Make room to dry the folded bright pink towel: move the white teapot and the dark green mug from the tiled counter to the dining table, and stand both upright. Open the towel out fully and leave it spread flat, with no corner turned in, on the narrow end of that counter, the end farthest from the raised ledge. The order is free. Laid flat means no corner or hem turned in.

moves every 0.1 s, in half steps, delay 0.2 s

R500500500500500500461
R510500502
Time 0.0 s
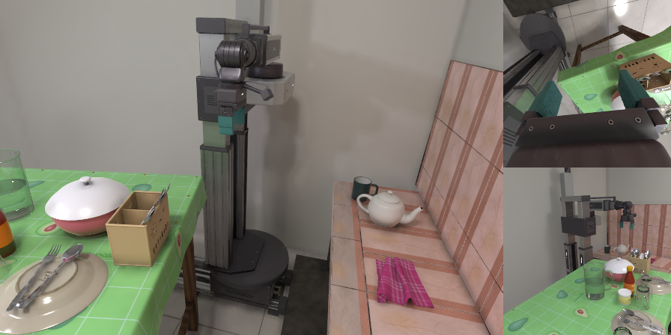C523 R484556455500600500473500404094e490507479

R530500506500502500500
R555500512498504499500
R578500518499506497500
R598500524499506497500
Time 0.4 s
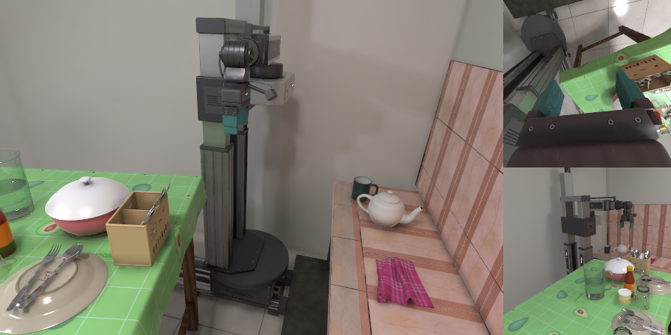C523 R488556455500600500472500404082e492507480

R615500527499506497500
R624500528499508494500
R626500529499508494500
R628500530499508494500
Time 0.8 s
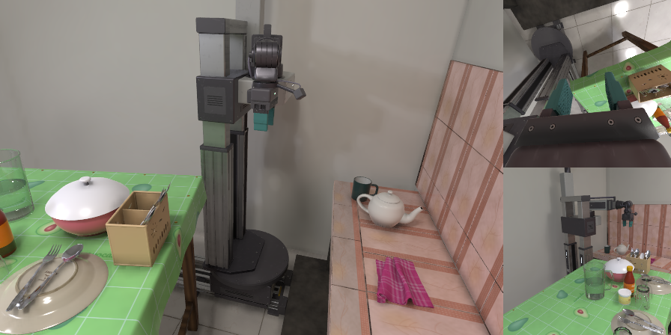C523 R509556460501600499468499405055e507507485

R626500529501508496500
R628500530499508494500
R626500532499508494500
R625500538499508494500
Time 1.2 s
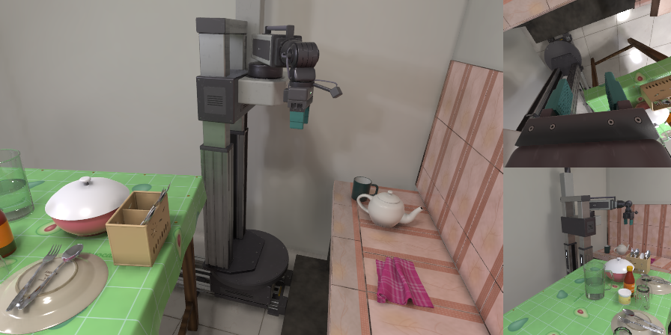C523 R536556467503600498462500407055e526507491

R623500544499508494500
R619500553499508494500
R616500561499508494500
R611500568499506494500
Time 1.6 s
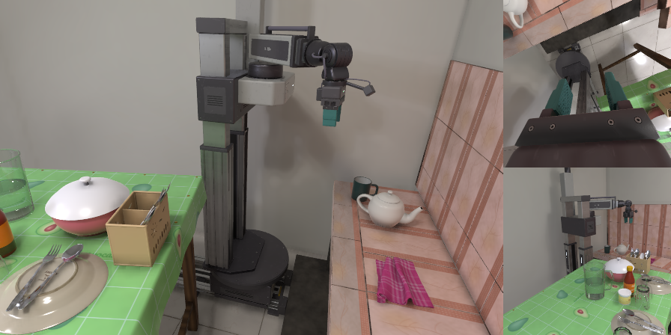C523 R562556475505600497457499410055e545507498

R607500574501506496500
R602500581501508496500
R598500587499508494500
R593500591499508494500
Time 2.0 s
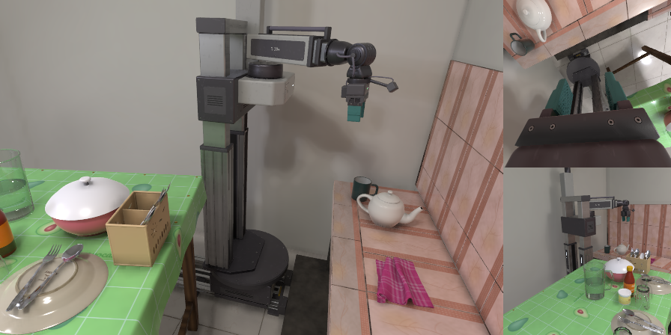C523 R584556490507600495452499412055e562507509

R589500593501508496500
R588500595501508496500
R588500598501508496500
R583500591501508496500
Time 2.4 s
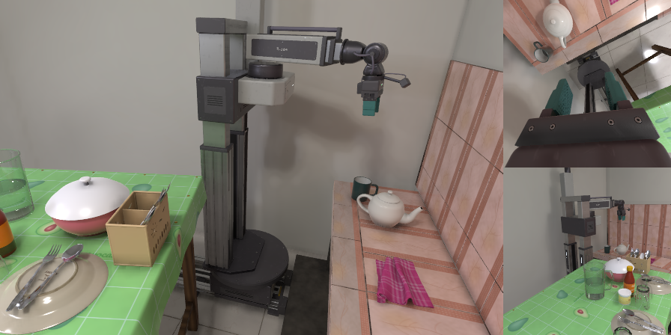C523 R601556506508599493447499415055e576507523

R575500581501506496500
R559500565499504497500
R545500548499504497500
R527500528
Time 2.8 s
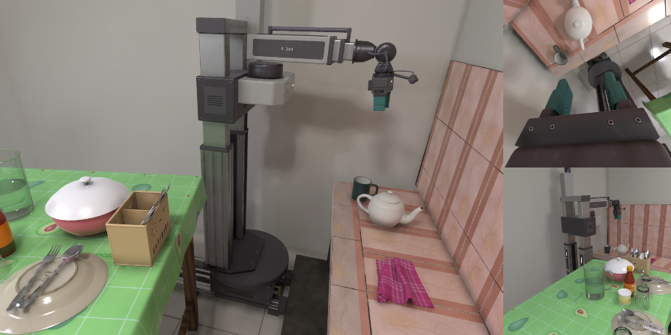C523 R620556527510599492442499418055e590507538

R511500512
hold
hold
hold
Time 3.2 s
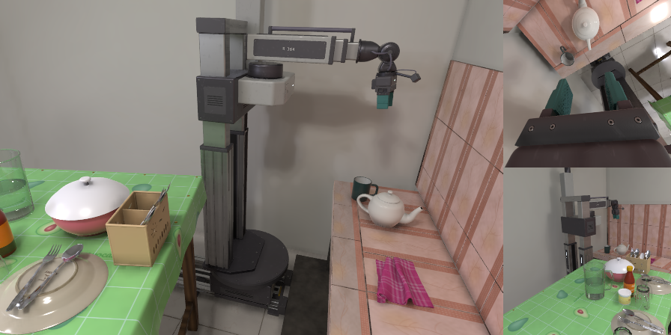C523 R624556532511599491441499419055e595507543

R501502498
R501508498
R500516500e500516500
R500524500e498524499
R500530500e500530500
R500538500e500538500
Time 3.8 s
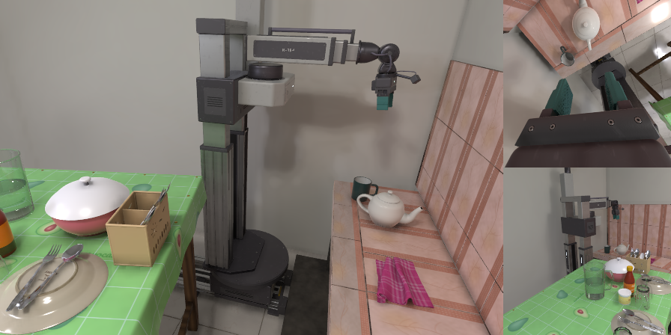C523 R624557532511599492441500419055e595509543

R500546500e500542500
R500552500e500546500
R500558500e501546498
R500560500e501546498
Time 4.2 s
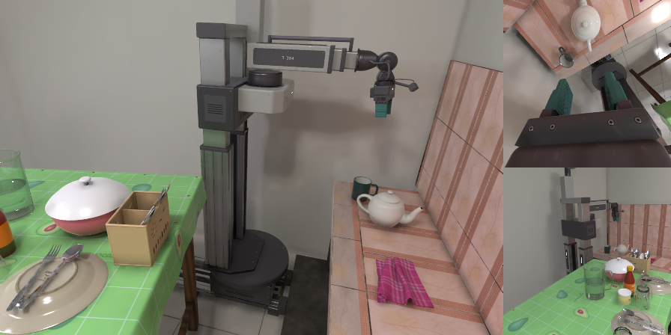C523 R624565532511599492441500419055e595516543

R500560500e501546498
R500558500e500546500
R500560500e500546500
R500558500e500546500
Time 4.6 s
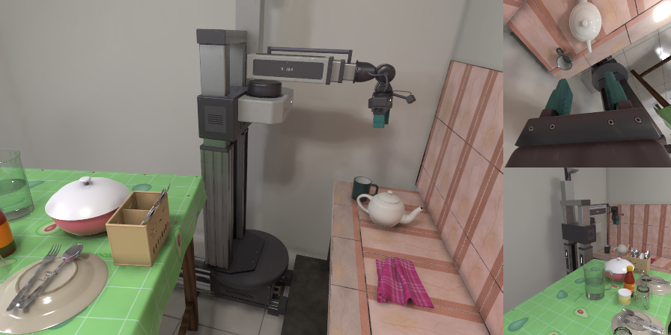C523 R624575532510599492441500419055e595527543

R500558500e500546500
R500558500e500546500
R500558500e500546500
R500558500e500546500
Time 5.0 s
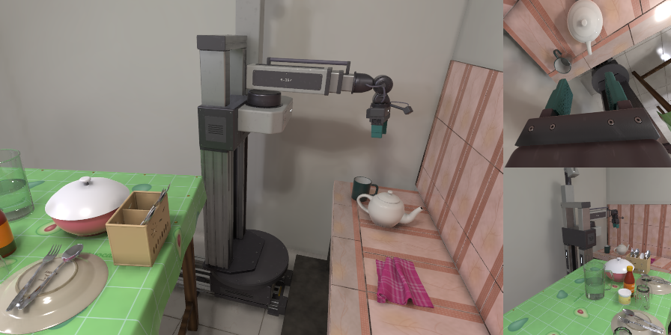C523 R624585532511599492441500419055e595537543

R500558500e500546500
R500560500e500546500
R500560500e500546500
R500560500e500546500
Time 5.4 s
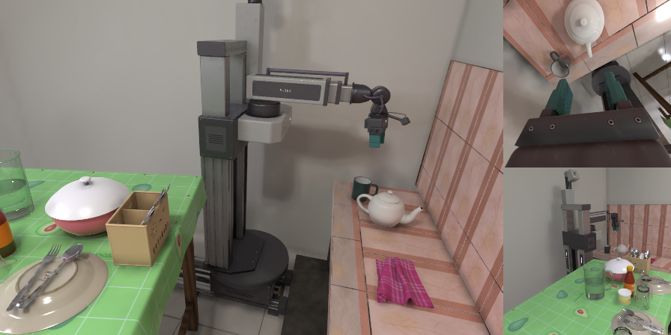C523 R624595532511599492441500419055e595547543

R500560500e500546500
R500560500e500546500
R500560500e500546500
R500558500e500546500
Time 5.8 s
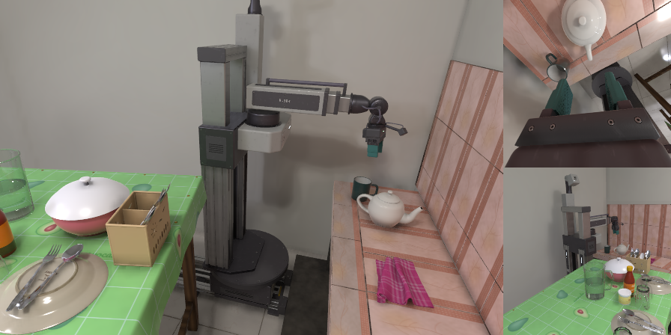C523 R624605532510599492441500419055e595557543

R500560500e500546500
R500558500e500546500
R500558500e500546500
R500558500e500546500
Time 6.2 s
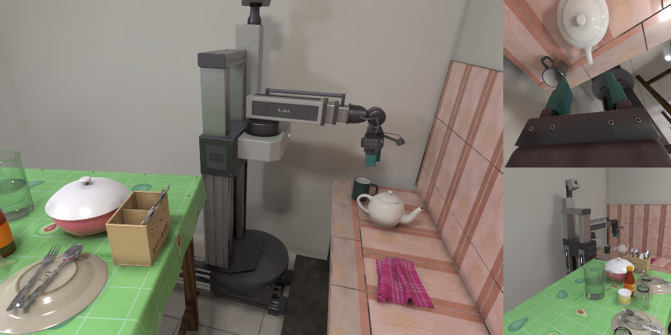C523 R624615532511599492441500419055e595567543

R500558500e500546500
R500558500e500546500
R500558500e500546500
R500558500e500546500
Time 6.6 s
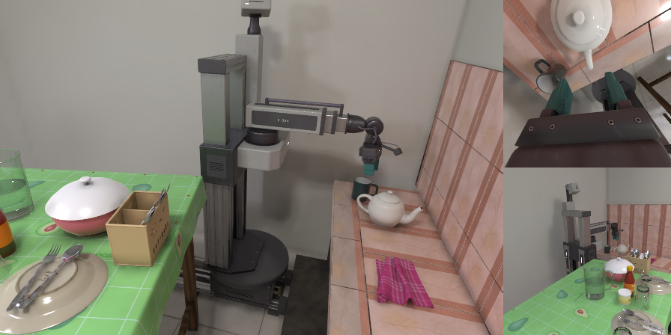C523 R624625532511599492441500419055e595577543

R500554500e498546499
R500548500e497546501
R500538500e497538501
R500524500e498524499
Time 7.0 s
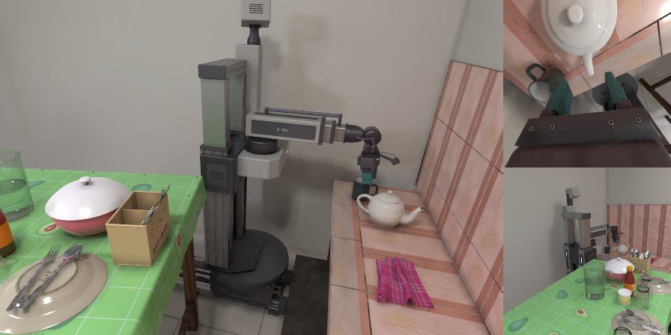C523 R624635532511599492441500419055e595587543

R500512500e500512500
R500506500e500506500
hold
hold
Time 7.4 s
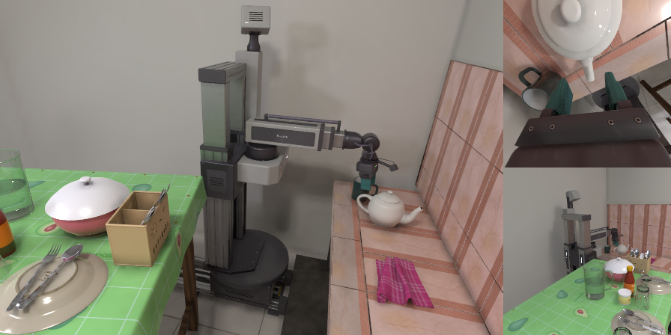C523 R624641532511599492441500419055e595593543

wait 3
R500502500
hold
R500502500
R500502500
R500504500
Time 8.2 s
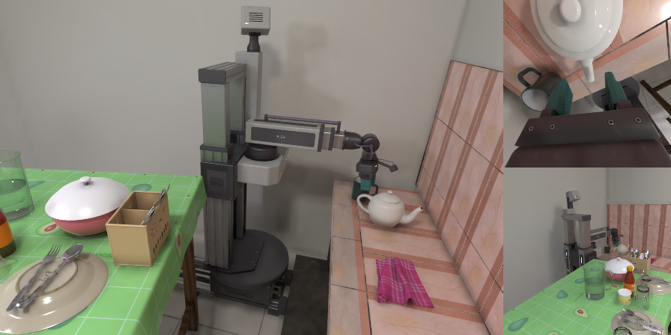C523 R624641532511599492441500419055e595593543

R500506500
R500506500
R500506500
R500504500
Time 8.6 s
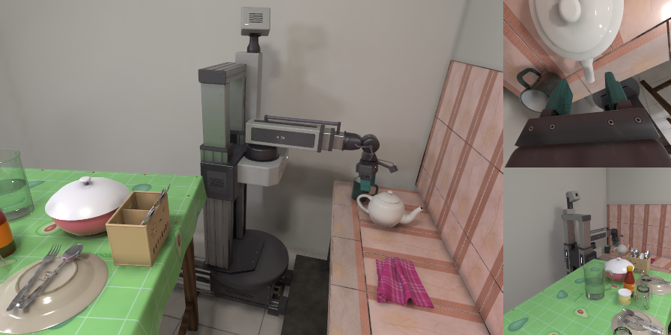C523 R624642532511599492441500419055e595594543

R500506500
R500506500
R500508500
R500508500
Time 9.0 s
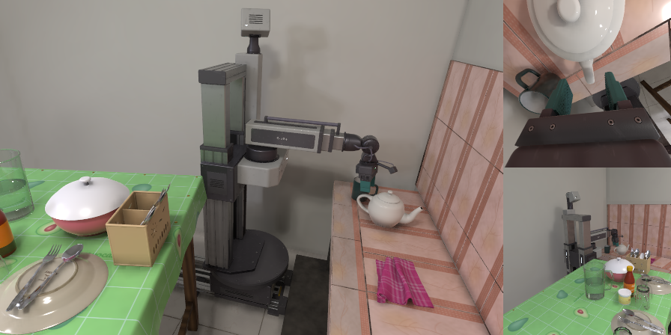C523 R624643532511599492441500419055e595595543

R500508500
R500508500
R500508500
R500510500
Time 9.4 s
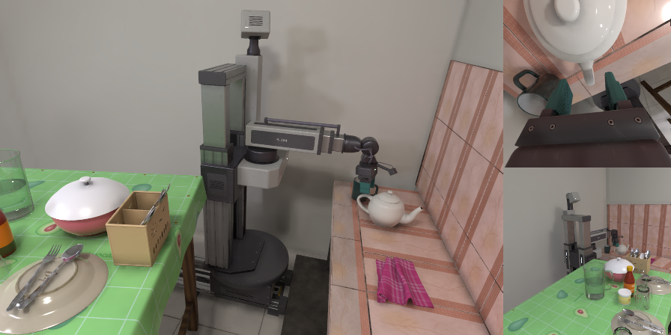C523 R624645532511599492441500419055e595596543

R500510500
R500510500
R500510500
R500510500
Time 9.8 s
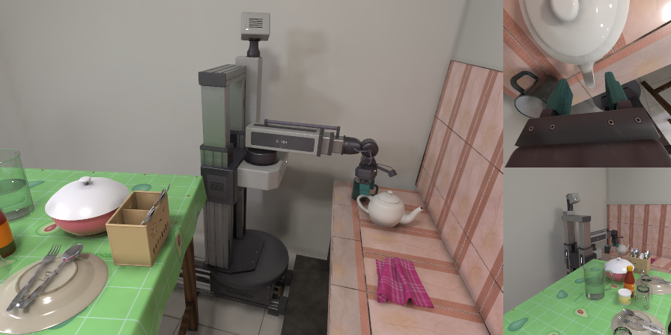C523 R624647532511599492441500419055e595598543

R500510500
R500510500
R500512500
R500512500
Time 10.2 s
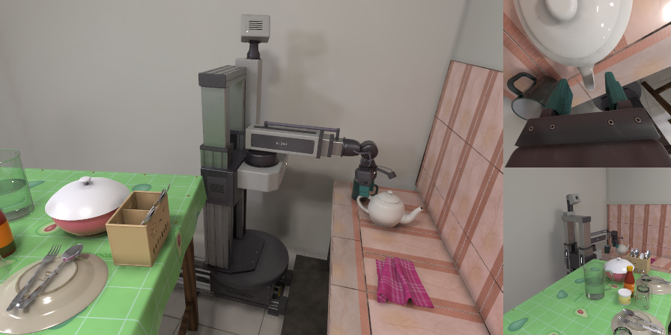C523 R624649532511599492441500419055e595600543

R500512500
R500510500
R500510500
R500512500
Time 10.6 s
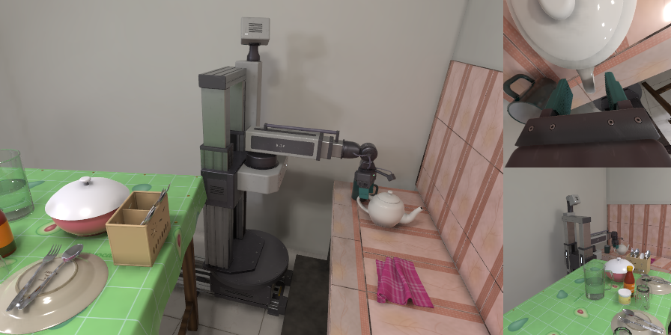C523 R624651532511599492441500419055e595603543

R500512500
R500512500
R500510500
R500512500
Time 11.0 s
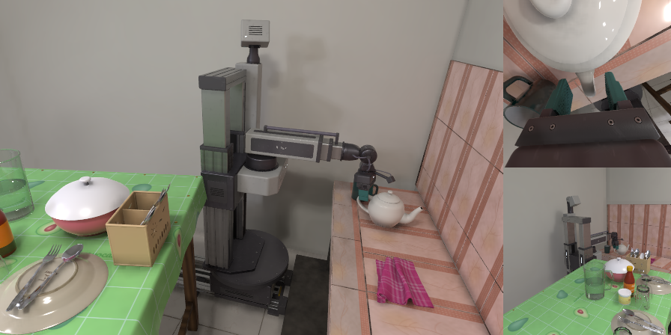C523 R624654532511599492441500419055e595605543

R500512500
R500512500
R500510500
R500510500
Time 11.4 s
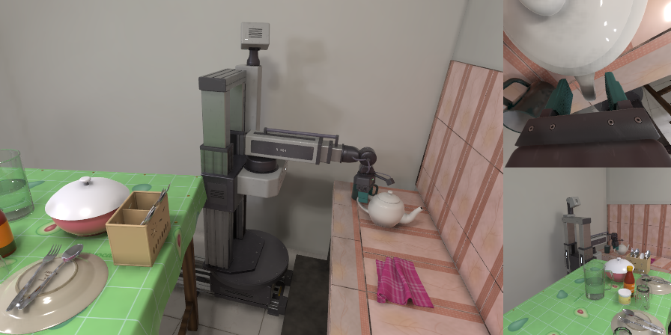C523 R624656532511599492441500419055e595608543

R500510500
R500510500
R500510500
R500510500
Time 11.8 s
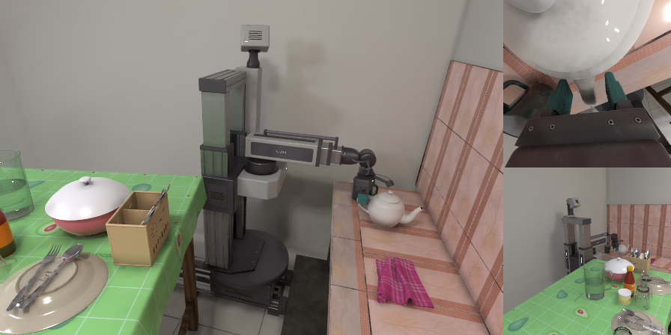C523 R624658532511599492441500419055e595610543

R500508500
R500508500
R500508500
R500508500
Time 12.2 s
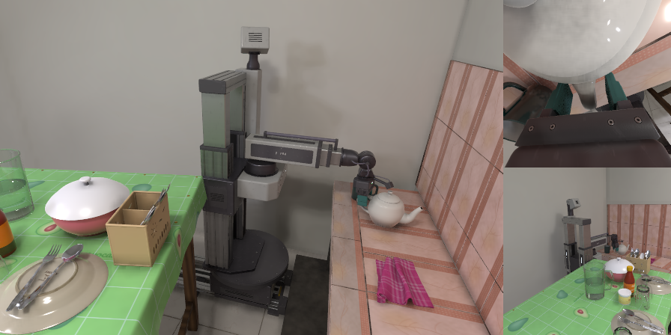C523 R624660532511599492441500419055e595612543

R500508500
R500506500
R500506500
R500506500
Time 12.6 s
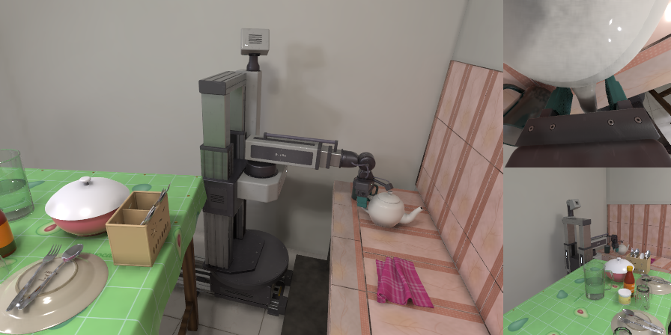C523 R624662532511599492441500419055e595613543

R500506500
R500506500
hold
R500504500
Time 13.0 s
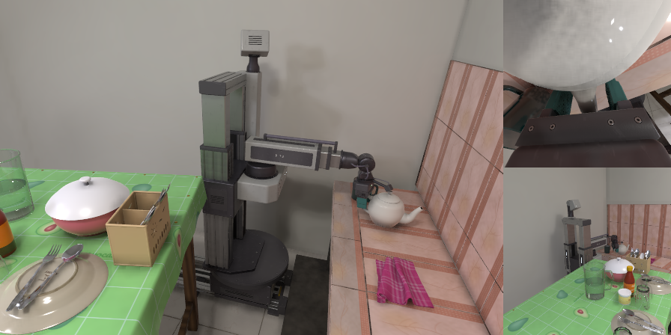C523 R624663532511599492441500419055e595615543

hold
R500504500
hold
hold
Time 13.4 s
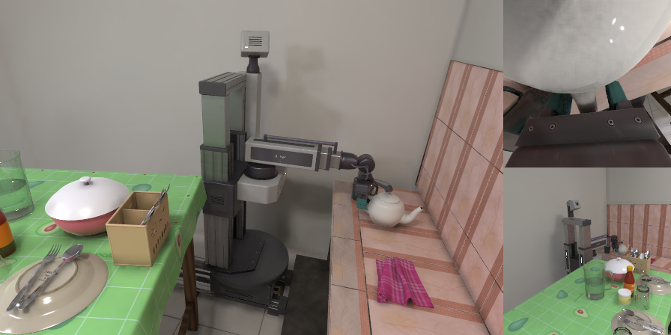C523 R624664532511599492441500419055e595616543

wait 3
R500502500500500500460
R500502500500500500460
R500500500500500500460
hold
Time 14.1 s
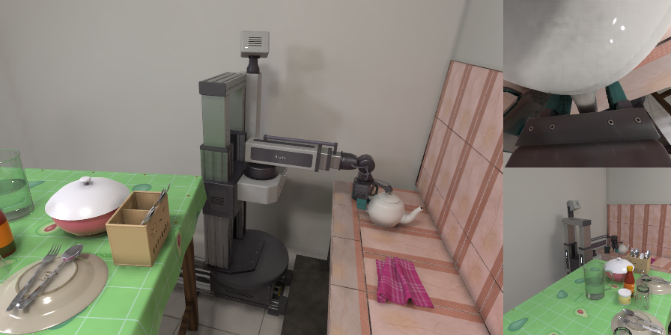C523 R624664532511599492441500419055e595616543

hold
R500500500500500500460
R500500500500500500460
hold
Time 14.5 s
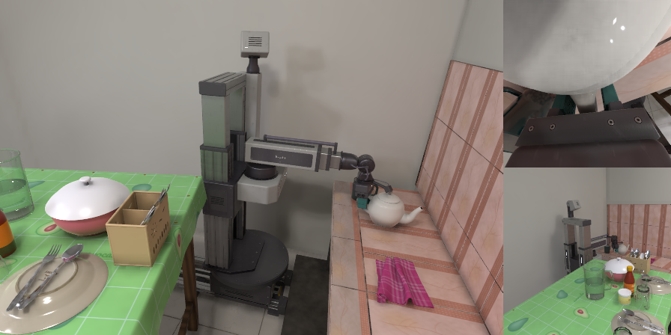C523 R624664532511599492441500419040e595616543

hold
R500500500
hold
hold
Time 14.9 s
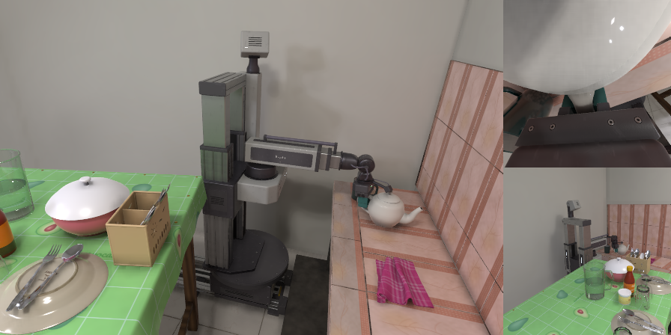C523 R624664532511599492441500419019e595616543

hold
R500496500
R500488500e500488500
R500480500e500480500
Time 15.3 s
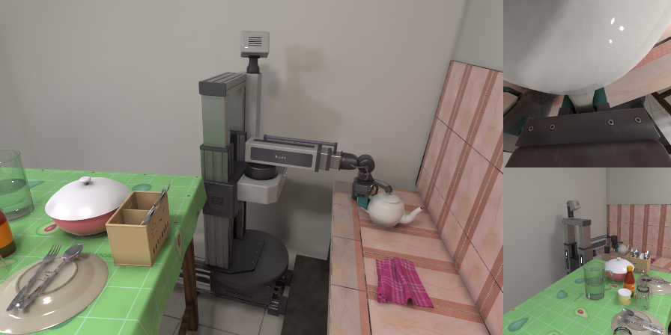C523 R624664532511599492441500419018e595616543

R500474500e497474501
R499464502e496468502
R499460502e497460501
R501450498e492458504
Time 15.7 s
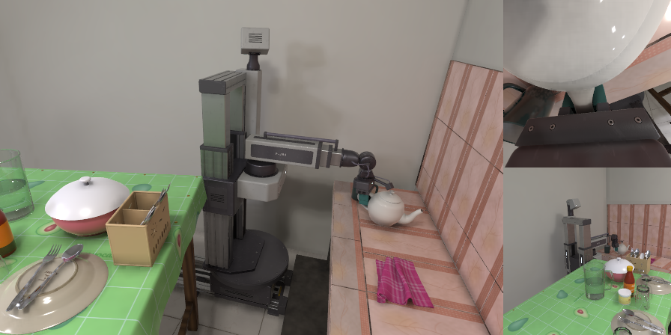C523 R624660532510599492441500419017e595613543

R501446498e488456506
R500436500e487454508
R500430500496500492500e487454508
R500432500496500492500e488454506
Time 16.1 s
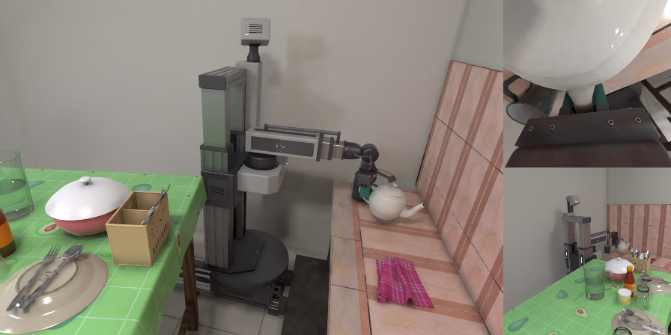C523 R624651532509599493441500419017e596604542

R498432499e492454504
R501434498496500495500e495454504
R501432498e495454504
R500432500e497454505
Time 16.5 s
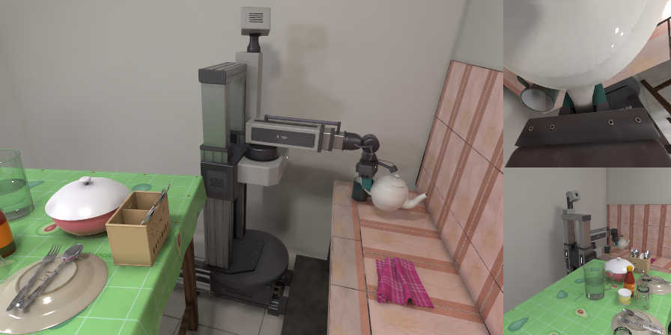C523 R624641532511599492441500419017e595593543

R500434500495500497500e498454503
R500434500e498454503
R500434500e497454501
R500434500e497454501
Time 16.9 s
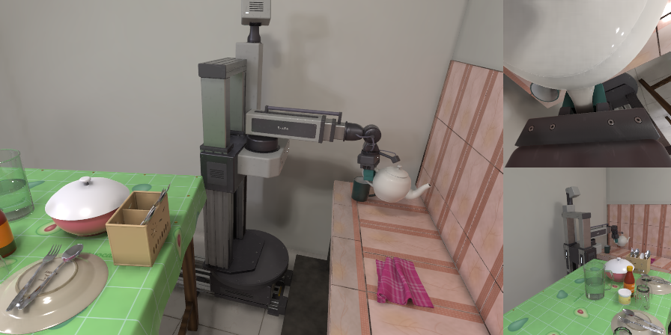C523 R624632532511599491441500419017e594584543

R500432500e497454501
R500436500e498454499
R500434500e498454499
R500434500e497454501
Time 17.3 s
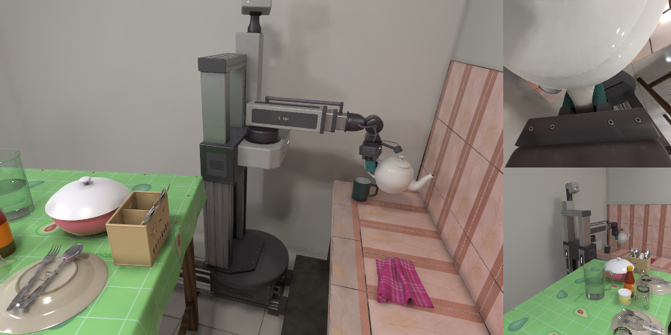C523 R624621532512599491441500419017e594574543

R500432500e497454501
R500432500e497454501
R500436500e498454499
R500436500e498454499
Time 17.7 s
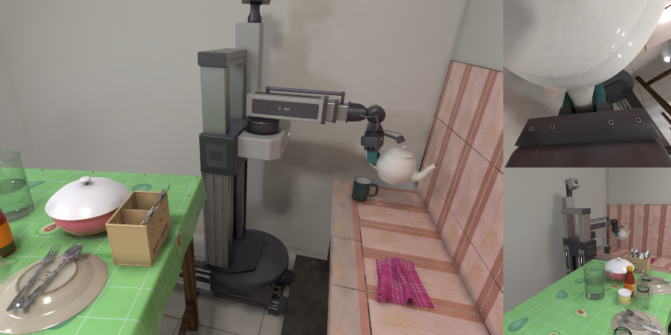C523 R624611532512599491441500419017e594564543

R500436500e498454499
R500436500e497454501
R498432499e497454501
R498434499e497454501
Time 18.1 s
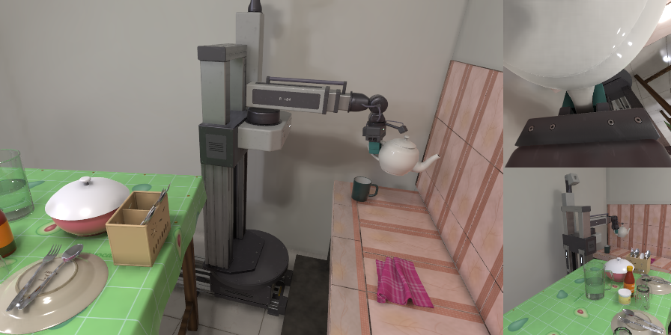C523 R624601532511599491441500419017e594554543

R500432500e497454501
R500436500e500454500
R500436500e500454500
R500434500e500454500
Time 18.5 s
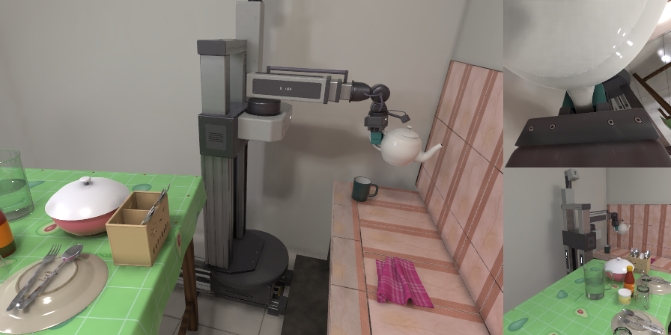C523 R624591532512599491441500419017e594543543

R500436500e500454500
R500434500e498454499
R500434500e498454499
R500434500e500454500
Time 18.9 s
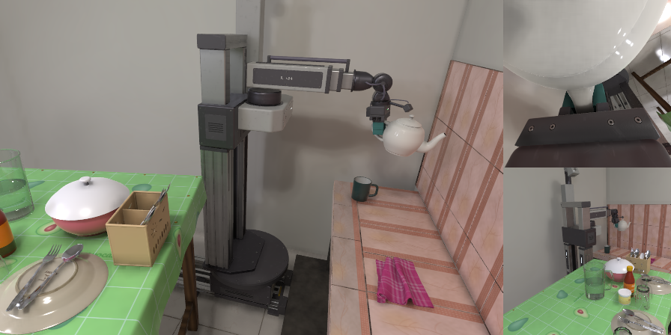C523 R624581532511599491441500419017e594534543

R500438500e500454500
R500442500e501454498
R500452500e501458498
R500462500e501468498
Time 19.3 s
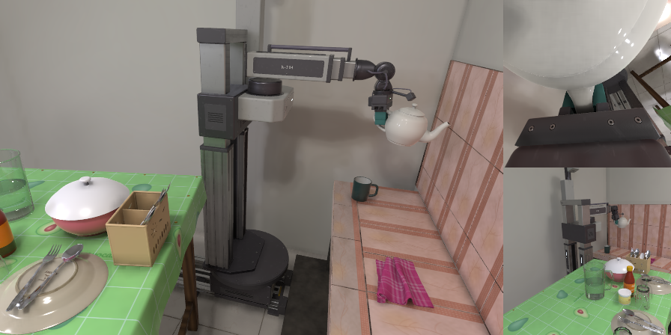C523 R624571532511599491441500419017e594523543

R500474500e500482500
R500486500496500492500e498494499
hold
hold
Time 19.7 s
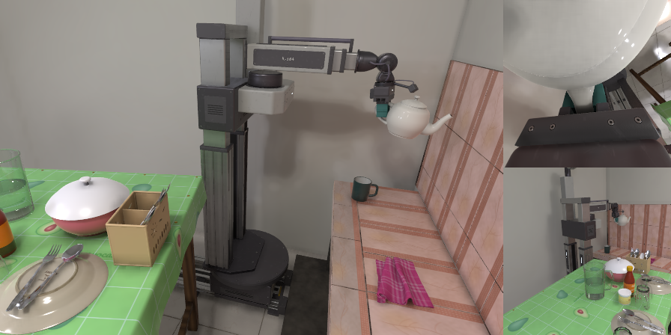C523 R624564532511599492441500419017e595516543

hold
B500500498
B499500491
B498500481
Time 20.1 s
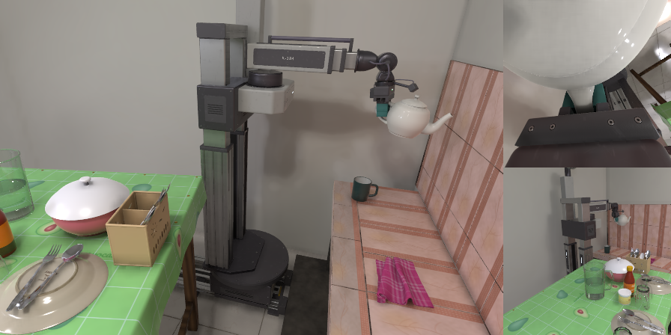C523 R624564532511599492441500419017e594516543

R498496499 B497500471
B496500461
B495500452
B494499444
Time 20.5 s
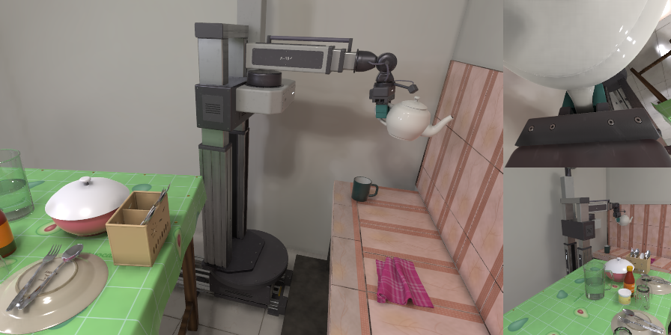C523 R620564524511599491436500423017e592515538

B493499437
B492499431
B492498426
B493498423
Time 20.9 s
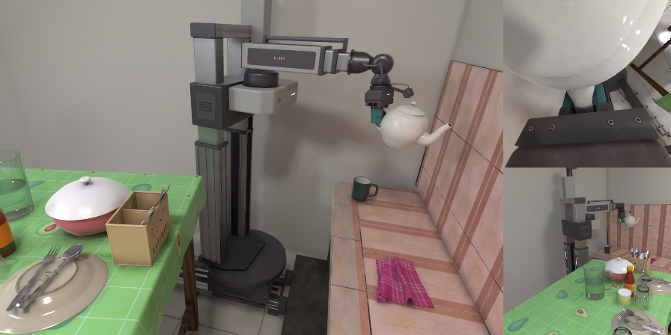C523 R608564504509599490424500436017e583515524

B493498420
B493497420
R500498500493500495500 B493496419
B493497421
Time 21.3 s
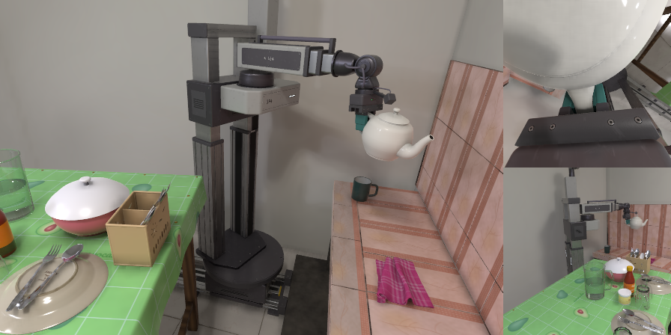C523 R586564481506599488411500455017e567515507

R500498500493500495500 B494497423
B496496427
B496496433
R500498500494500498500 B496497439
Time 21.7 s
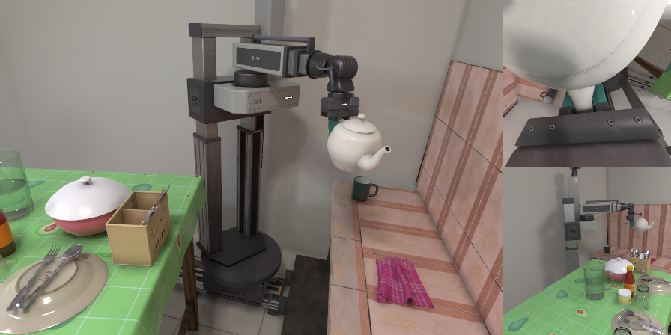C523 R559564463504599487403501477017e546515492

B497498446
B498498454
B499498464
B499498474
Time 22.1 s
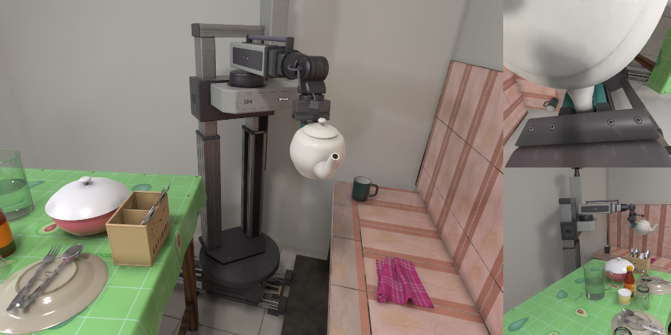C523 R536564453502599487400502495017e527515483

R502496501494500498500 B499499484
B499500493
R500498500
R500498500491500503500
